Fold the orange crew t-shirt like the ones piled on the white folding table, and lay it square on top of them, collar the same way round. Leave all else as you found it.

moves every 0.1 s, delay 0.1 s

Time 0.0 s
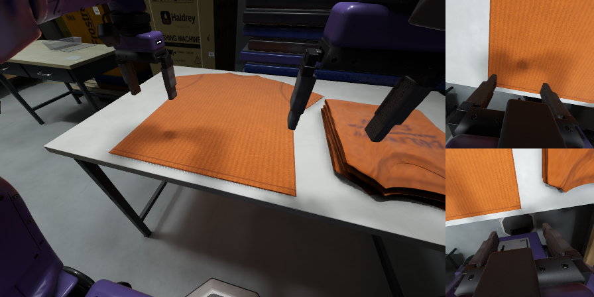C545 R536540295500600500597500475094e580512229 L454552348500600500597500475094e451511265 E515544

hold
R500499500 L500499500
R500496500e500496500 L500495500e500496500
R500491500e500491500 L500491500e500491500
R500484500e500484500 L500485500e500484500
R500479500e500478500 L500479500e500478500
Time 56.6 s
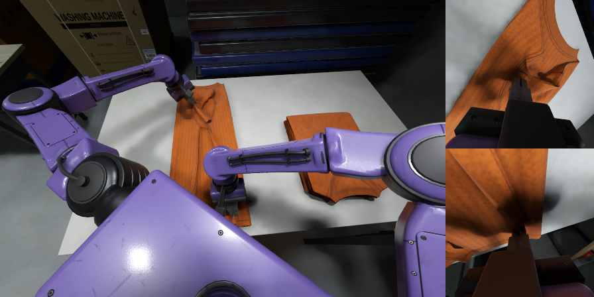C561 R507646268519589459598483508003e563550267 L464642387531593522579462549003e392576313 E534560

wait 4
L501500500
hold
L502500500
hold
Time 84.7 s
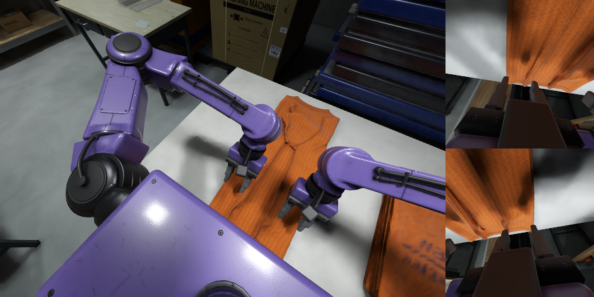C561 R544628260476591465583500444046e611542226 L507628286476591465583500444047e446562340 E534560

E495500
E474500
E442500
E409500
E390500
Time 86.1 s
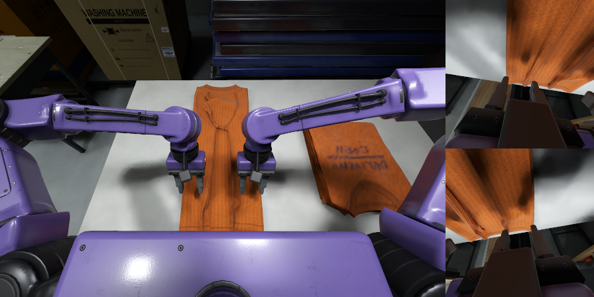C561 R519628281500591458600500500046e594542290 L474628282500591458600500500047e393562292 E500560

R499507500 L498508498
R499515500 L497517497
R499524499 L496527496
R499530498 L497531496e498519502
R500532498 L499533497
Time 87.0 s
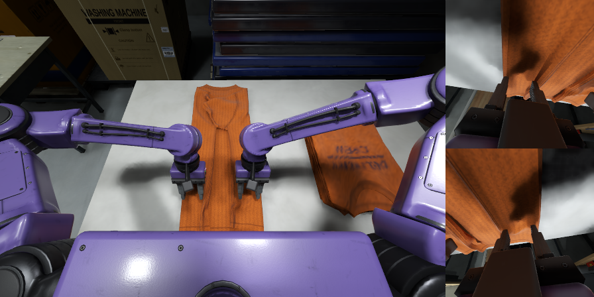C561 R519643280500591458600500500046e590549296 L473643280499591458600501500047e393571293 E500560

R500512500 L500512500
R500508499
L500504499
R500502497 L500503497
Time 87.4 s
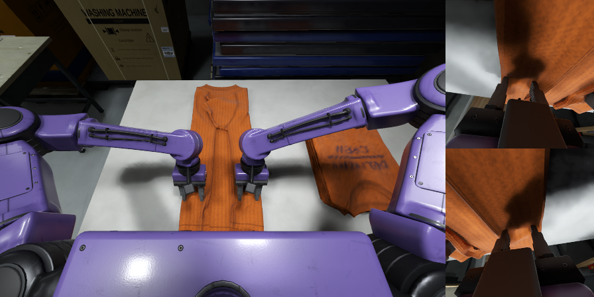C561 R519647280500591458600500500046e589551297 L473647280500591458600500500047e394572294 E500560

R500501495 L500503495
R500501492 L500502491
R500500489 L500502488
R500500486 L499502485
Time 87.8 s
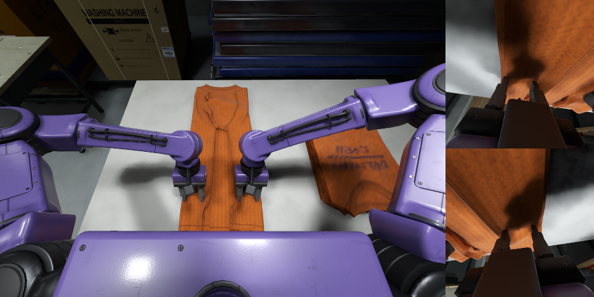C561 R519647279500591458600500500046e589551297 L473647279500591458600500500047e393572294 E500560

R500500485 L499502484e499505499
R500501484e501500500 L499502484
R500501484e501500500 L500502483
R500501483e501502500 L500502483
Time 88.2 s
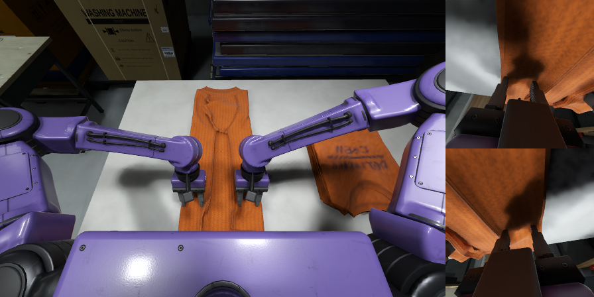C561 R519647275500591458600500500046e589550297 L473647275500591458600500500047e393573293 E500560

R500500483 L500502483
R500500483 L499502483
R500500484 L499503483
R500500486 L499503485
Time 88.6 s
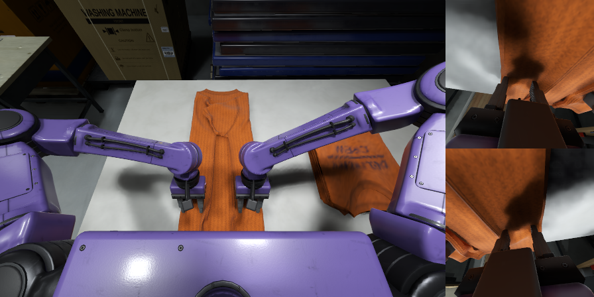C561 R519647270500591458600500500046e588549297 L473646270500591458600500500047e393573293 E500560

R500500487 L499502486
R500501490 L500502489
R499501492 L500502491
hold
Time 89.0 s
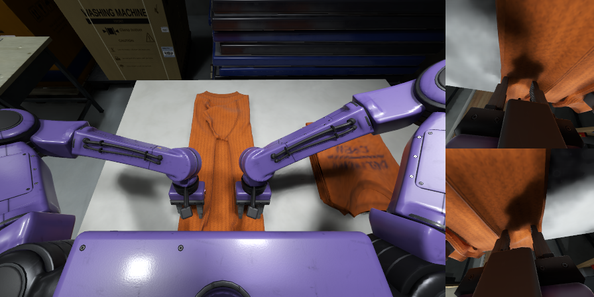C561 R519647266500591458600500500046e588549297 L473646266500591458600500500047e393573293 E500560

hold
hold
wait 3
R500498500 L499500498
R500495500 L499497498
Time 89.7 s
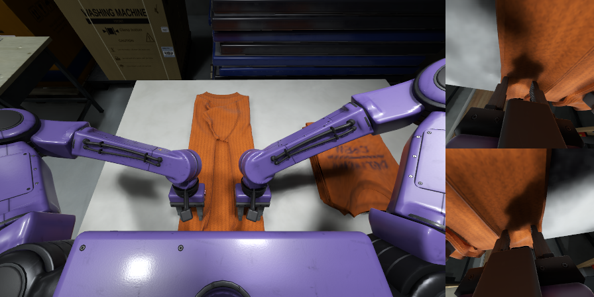C561 R519647265500591458600500500046e587548297 L473646265500591458600500500047e393573293 E500560

R500489501 L499490499
R500483502e508493494 L500484502
R501479507501497501500e510493492 L500479507500503499500e498489497
R501478512501494501500 L500478512501506499500e497490498
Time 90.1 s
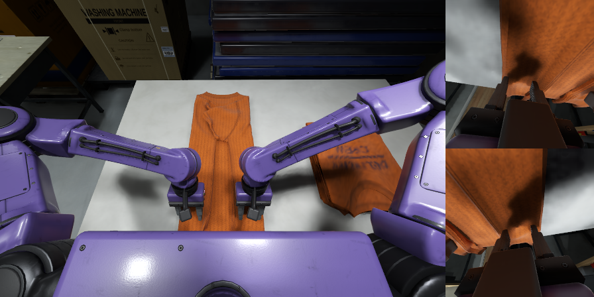C561 R519642266500591458600500500046e589547295 L473643266500591458600500499047e393570293 E500560

R501478517502490502500 L499477517502510498500
R500477521502488502500 L499476521503512498500
R499477525503487503500 L498478525503514497500
R500480528503485503500 L499480528503515497500
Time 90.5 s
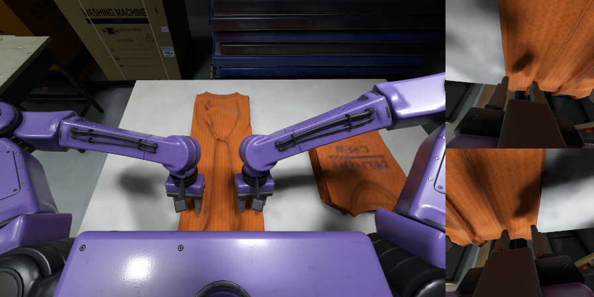C561 R519636271502592460599502510046e591544293 L473636271498592460599498489047e392567292 E500560

R500486532503484504500 L498487532503516496500
R500493535504483504500e499503503 L498493535503517496500e503500502
R499498539504482504500e498508506 L498498539504518496500e504504504
R500500541504482504500e497510507 L498500541504518496500e505506505
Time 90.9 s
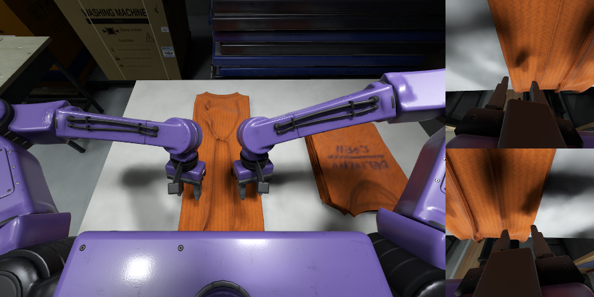C561 R519631282505593465595506530046e592544293 L472632282495593465595494470047e393565293 E500560

R500501544504481504500e497510507 L498501544505519496500e506505505
R501500545505480504500e497510507 L498501545505520496500e507505504
R502500547505479504500e497511507 L498500548505521496500e507506506
R502500549505479504500e497511506 L498500550505521496500e507507507
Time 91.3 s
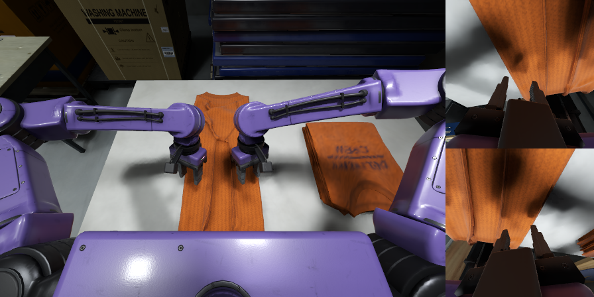C561 R519632296508595470586508550046e591548295 L471632296492595471586492449047e395567294 E500560

R503501552505479505500e497512507 L498501553505521495500e509509505
R502501554505479505500e496513507 L499501554506521495500e509510507
R503501555505478505500e496514507 L499501556506521495500e510511507
R503501556506478505500e495516508 L499501557506521495500e512511506
